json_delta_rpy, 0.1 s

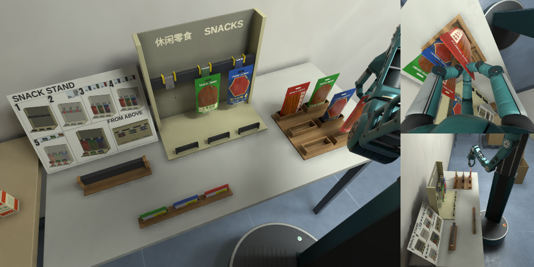R -94 -423 222, 7 3 -100, 58 81 7, 0, tips 0 -6 150, 8 5 150, -5 3 149. Base. Camera 329 202 765, 11 -61 -79, -99 -14 -3

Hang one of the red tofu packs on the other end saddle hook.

{"arm": {"position": {"x": 6.6, "y": 1.5, "z": 0.9}, "grip": 0.21}}
